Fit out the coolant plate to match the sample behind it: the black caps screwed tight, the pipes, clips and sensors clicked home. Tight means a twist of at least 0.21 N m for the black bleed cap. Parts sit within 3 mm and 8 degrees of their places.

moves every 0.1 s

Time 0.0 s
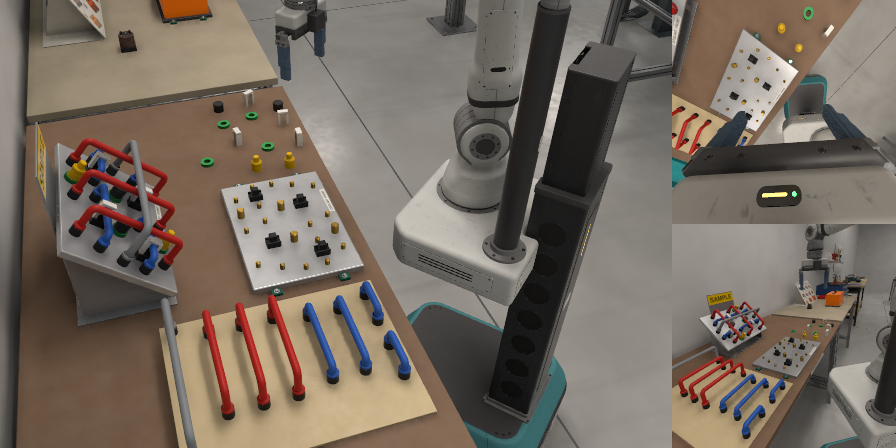C540 R485662568500600499552500585110e577598566

hold
B500500502
B500500508
B501500518
B502500530
R500500499 B502500542
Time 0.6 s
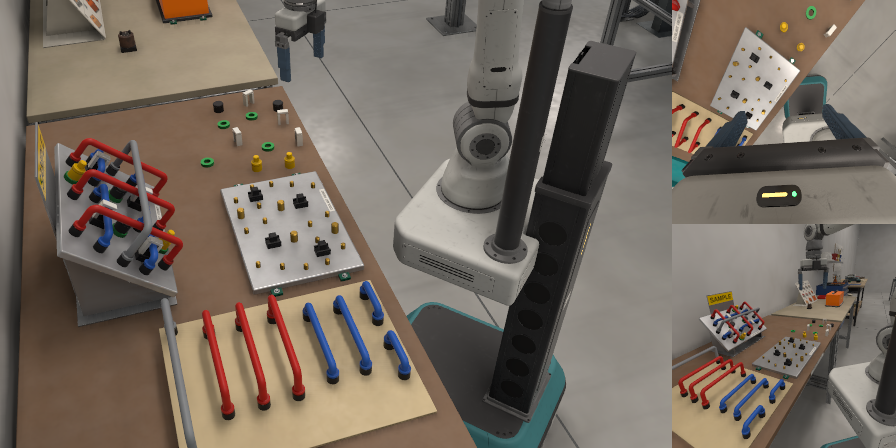C540 R485662565500600499550500586110e577598565

B503500553
B503501564
R500500499 B504501575
R500500499 B504501584
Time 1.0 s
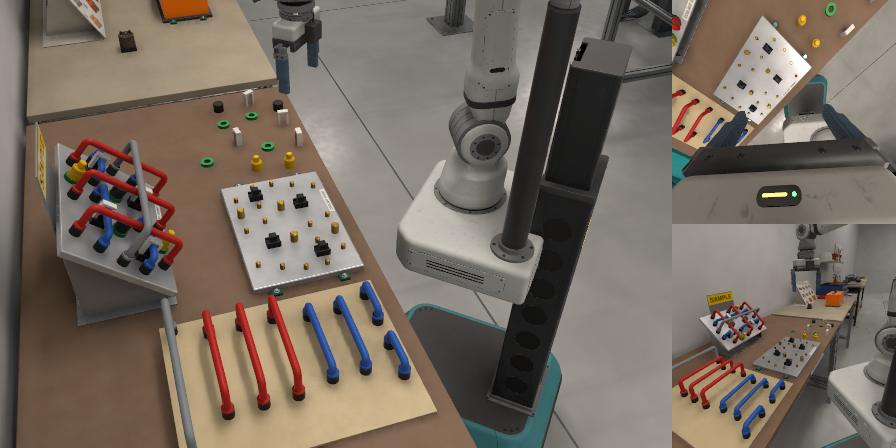C540 R484662553501600499540500592110e575598564

B505502593
B505502603
R500500499 B505502611
R501500499500499500500 B506503616
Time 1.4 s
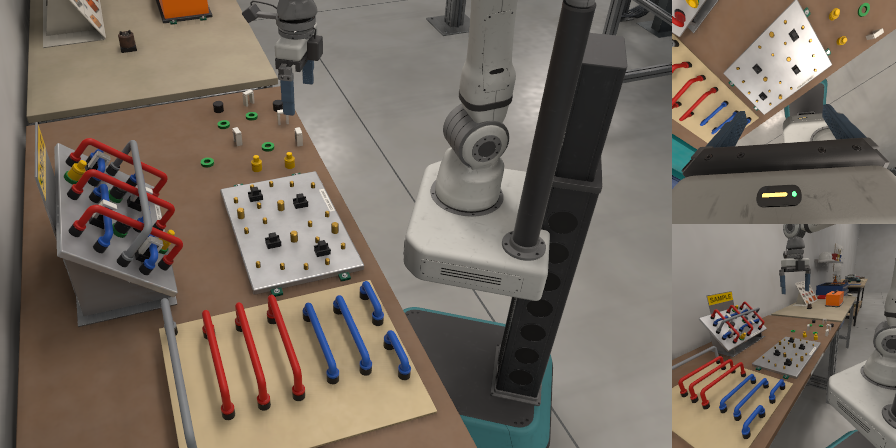C540 R486662534501600499522500598110e573598562

R500500499 B506503620
B506503623
B506504625
R500500500 B506506623
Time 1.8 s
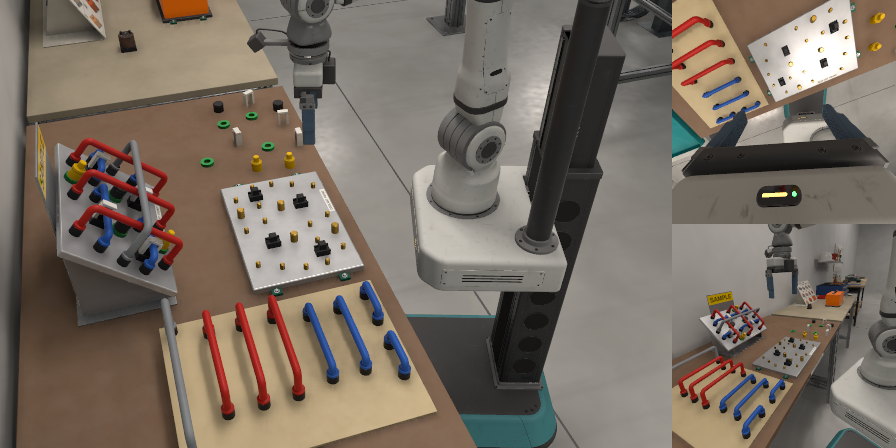C540 R493662510501600499496501600110e571598558

B505505619
B502504617
B505509606
B505511594
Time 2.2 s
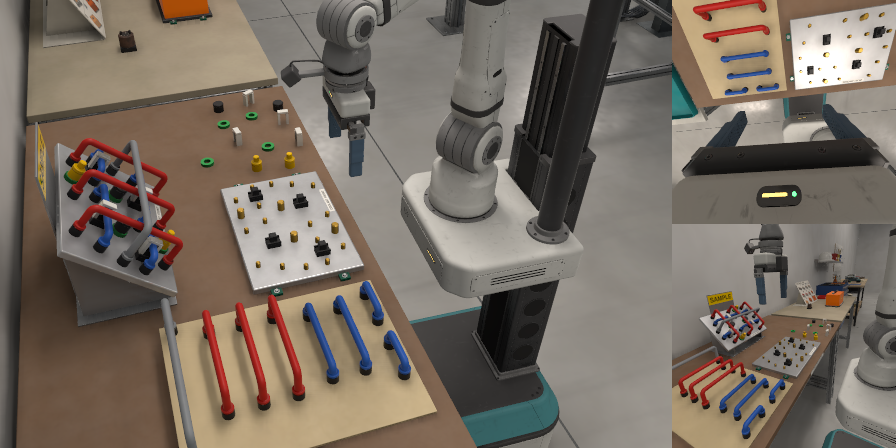C540 R509662484501600500468501595110e569598553

B501505581
B501507582
R500500499 B503511574
B500507567
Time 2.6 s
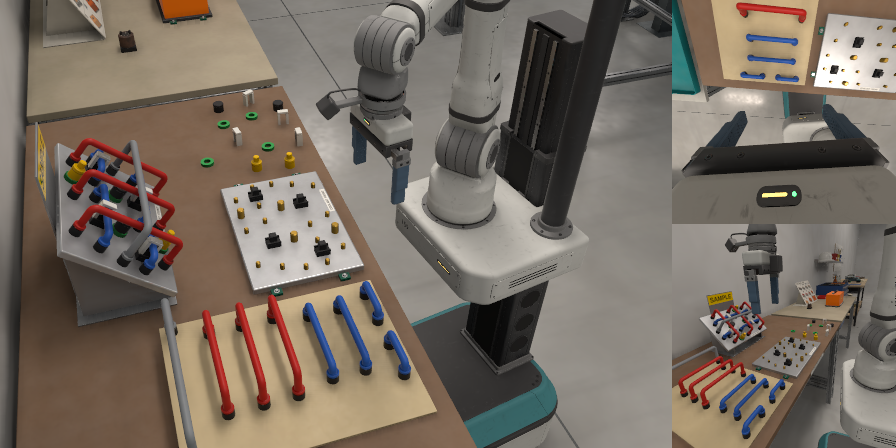C540 R521663469501600501451500587110e568598550

B500508566
B502511555
B501510547
R499499503500501500500 B501509539
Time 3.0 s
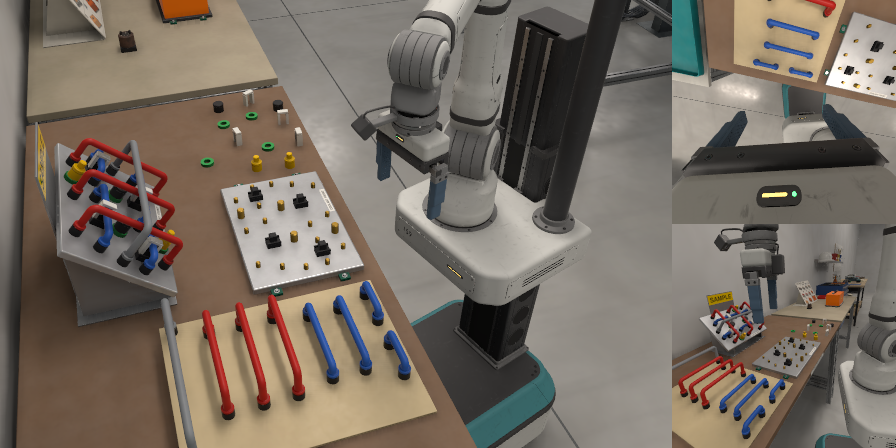C540 R533663463501600501440500580110e569598548

B502510528
B502510518
R499500500
R499499502
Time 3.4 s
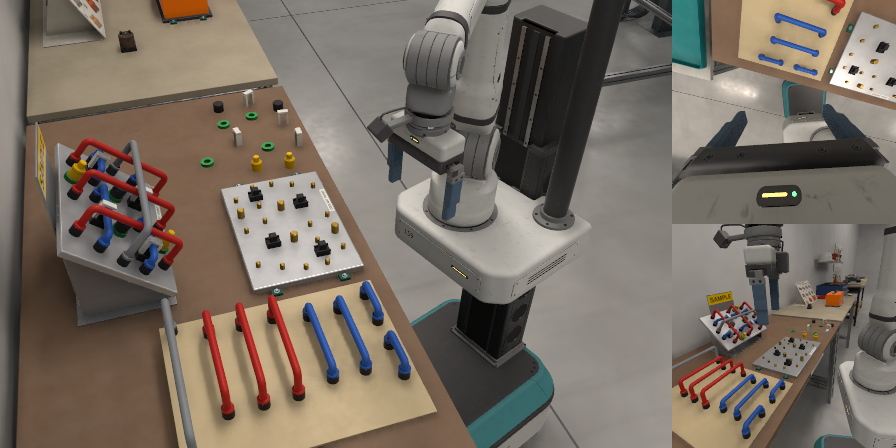C540 R537662462501600500437500578110e569598547

hold
hold
hold
R496503507500500500460 B500500500
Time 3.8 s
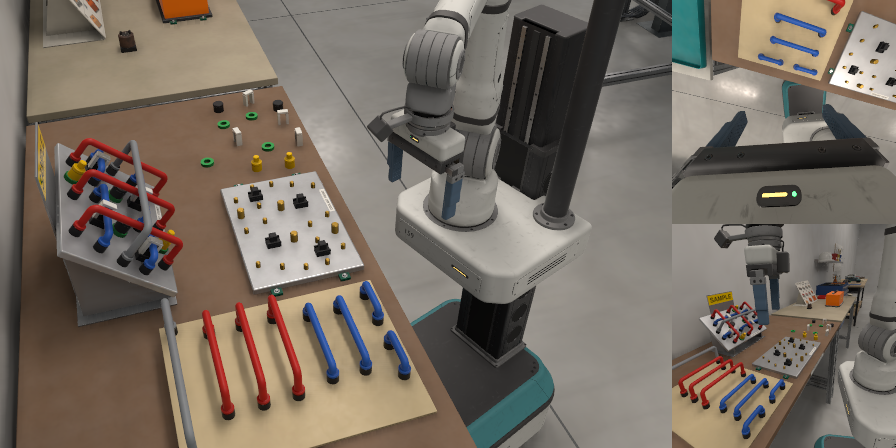C540 R537662462501600500437500578110e570598548

R492507516500499500460
R486512531500499500460
R479517539500499500460
R476520545500499500460
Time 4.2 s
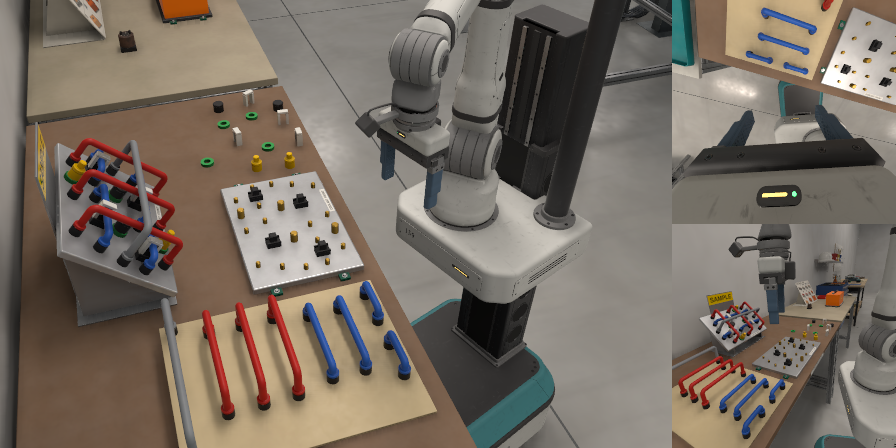C540 R531667473501600500436500577084e573598554

R476520548500498500460
R476521549
R476521548501498501500
R476521548
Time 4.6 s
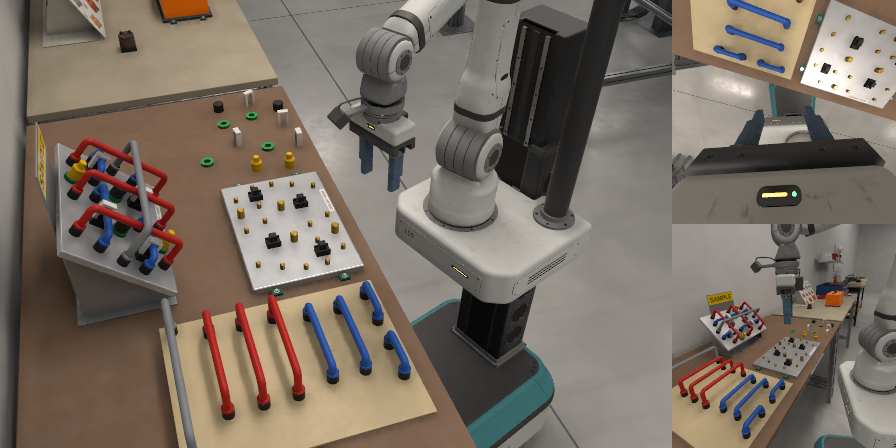C540 R521676492501600500435501576053e580599560

R476521548501499501500
R475521548501499500500
R475521548501498500500
R475521548
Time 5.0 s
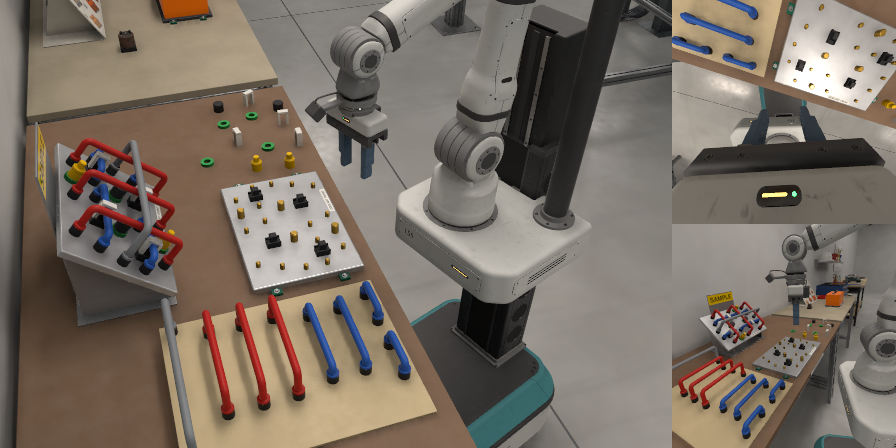C540 R511685511502600500433501574044e585599559

R476521548501498501500
R476521548
R476521549501498501500
R475521549
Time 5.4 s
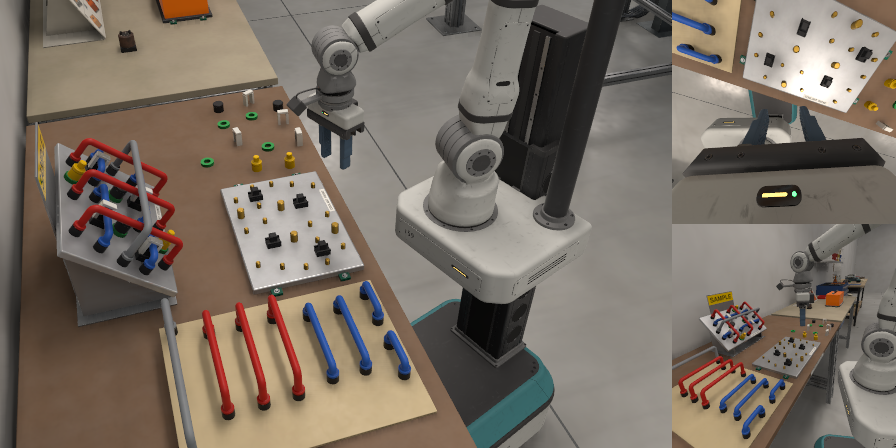C540 R501693530501600499431501573044e583599553

R475521548501498500500
R475522548
R475522548501498500500
R475521549
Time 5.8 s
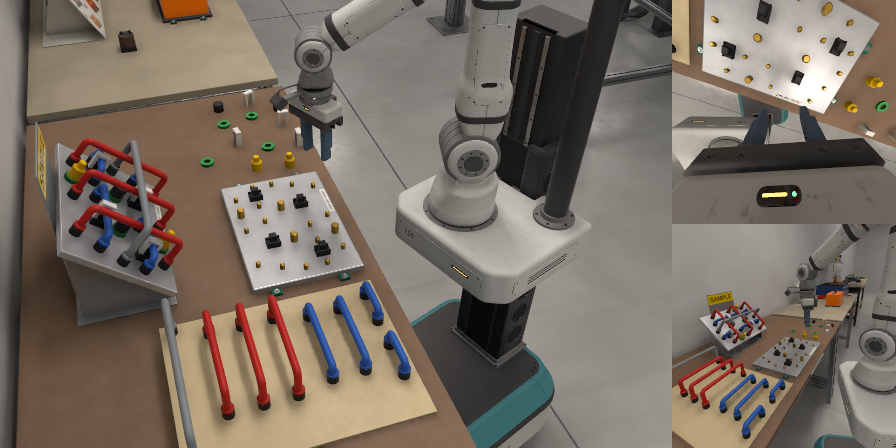C540 R491702549502600499430502571044e571598550

R475521549501498501500
R475521548
R475522548
R475522548501499500500
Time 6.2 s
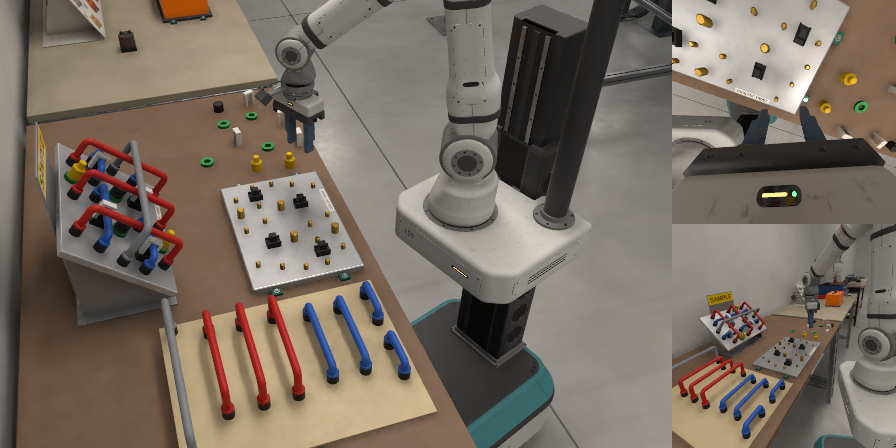C540 R481711569501600499429501570044e554599553

R475522548500498500500
R475521548
R476521548501498501500
R475522548
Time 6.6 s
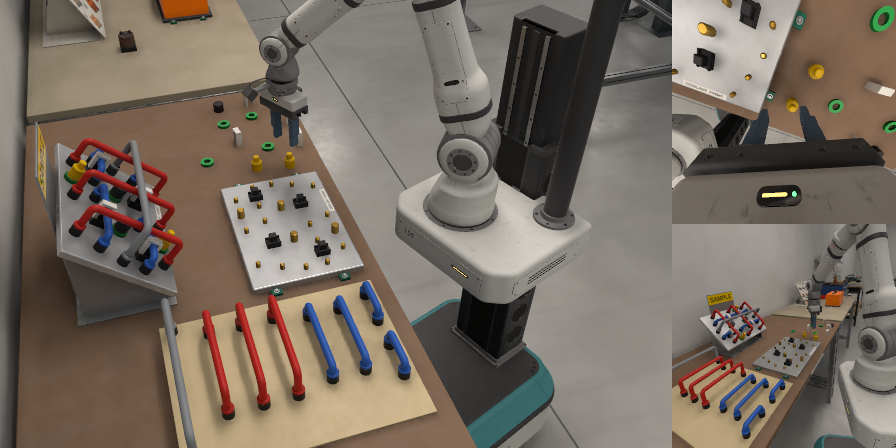C540 R471720588501600499427501568044e538604563

R475522548501498500500
R475523548
R477523545500498500500
R482523534
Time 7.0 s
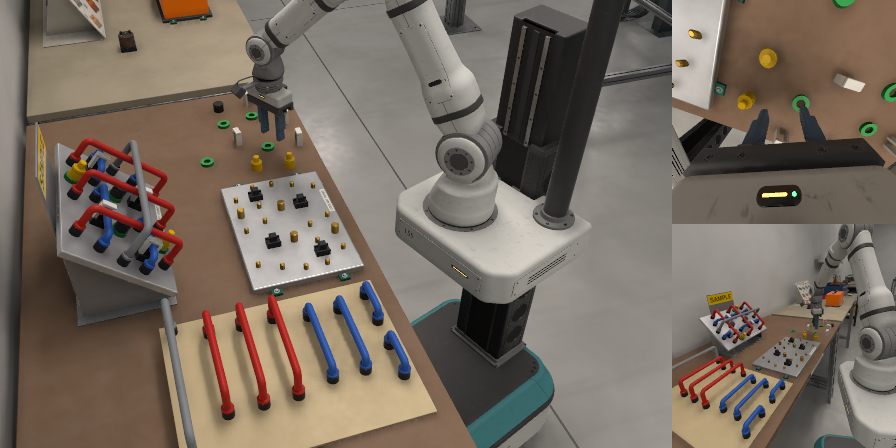C540 R461729607501600499425502567044e524612574

R488522522
R494518510
R498513503
R499507500
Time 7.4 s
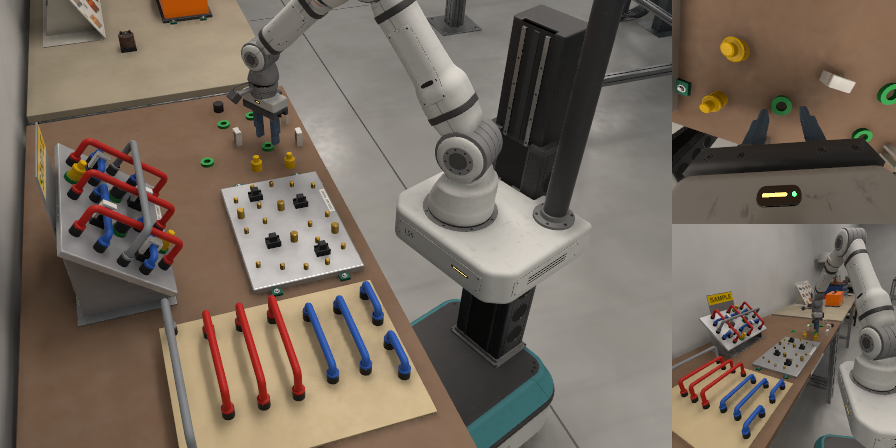C540 R458736613501600499425502566044e519617579

hold
hold
hold
R500503497
R499506495501500501500
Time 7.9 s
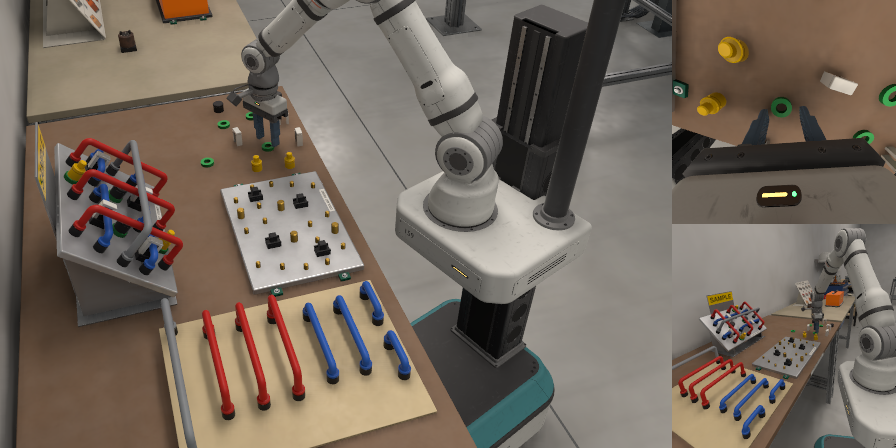C540 R458737612501600499425501566044e518618579

R499509496
R500508498
R500506500
hold
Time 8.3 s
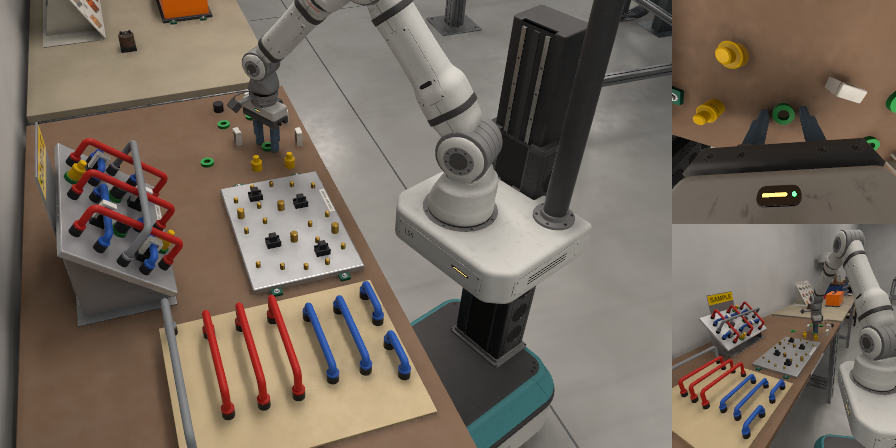C540 R457740611500600500425500566044e517619579

hold
R500499500500500500485
hold
hold
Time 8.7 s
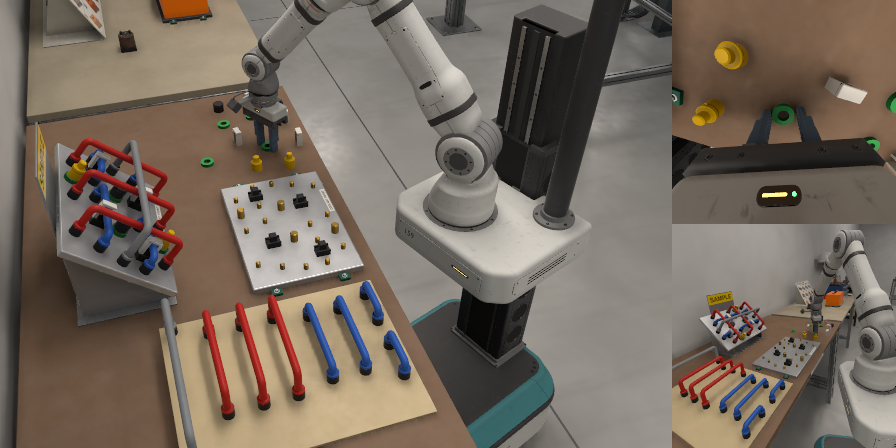C540 R457740611500600500425500566032e517619579

hold
hold
hold
R501492499
R503482495500499500500
